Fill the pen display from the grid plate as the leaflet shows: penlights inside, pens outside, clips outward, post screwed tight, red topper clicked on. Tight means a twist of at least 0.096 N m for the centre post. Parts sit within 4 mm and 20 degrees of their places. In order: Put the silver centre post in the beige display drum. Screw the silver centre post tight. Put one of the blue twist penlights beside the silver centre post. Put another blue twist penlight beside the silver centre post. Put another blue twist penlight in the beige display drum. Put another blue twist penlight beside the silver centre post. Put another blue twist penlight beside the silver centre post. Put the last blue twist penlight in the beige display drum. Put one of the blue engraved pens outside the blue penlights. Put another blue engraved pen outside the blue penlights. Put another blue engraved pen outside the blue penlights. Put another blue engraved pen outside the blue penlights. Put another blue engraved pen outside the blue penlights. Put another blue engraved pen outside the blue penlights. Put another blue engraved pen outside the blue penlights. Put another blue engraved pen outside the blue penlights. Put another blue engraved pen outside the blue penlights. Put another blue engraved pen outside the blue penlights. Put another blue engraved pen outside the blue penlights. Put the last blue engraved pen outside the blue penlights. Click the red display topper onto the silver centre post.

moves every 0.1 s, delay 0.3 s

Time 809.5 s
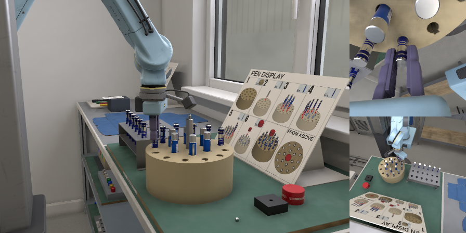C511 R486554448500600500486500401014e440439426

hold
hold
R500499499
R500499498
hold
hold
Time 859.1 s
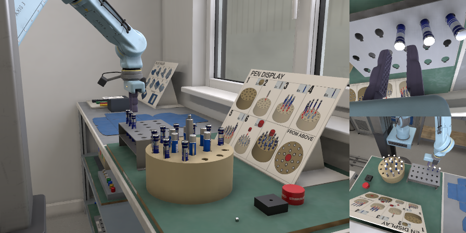C511 R465548513500600500464500593023e420453461

R500513499
R500513499
R501510499
R501506498
hold
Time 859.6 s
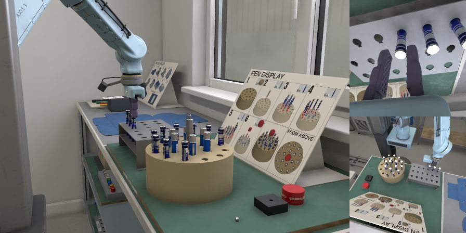C511 R465553512500600500464500593023e421454463

hold
R500500500
hold
R500500500500500500486
hold
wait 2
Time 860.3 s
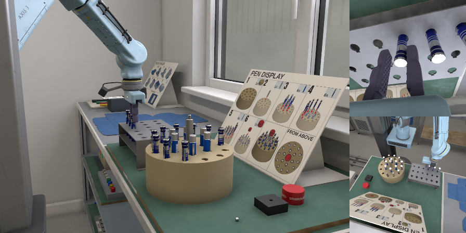C511 R465556512500600500464500593023e422456464

hold
hold
R500500500500500500495
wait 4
R500492500
R500483500
R500472500
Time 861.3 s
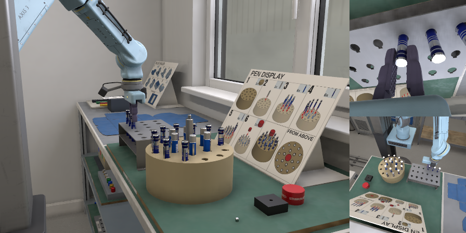C511 R465556512500600500464500593014e422456464

R500464499
R500458499
R500458499
R500459500
R501460498499501500500
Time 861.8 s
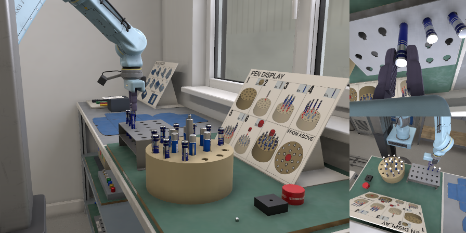C511 R465545512500600500464500593014e419451459

R503460495499503500500
R506462491500505500500
R510464485500508500500
R513468479500511500500
R517478474500514501500
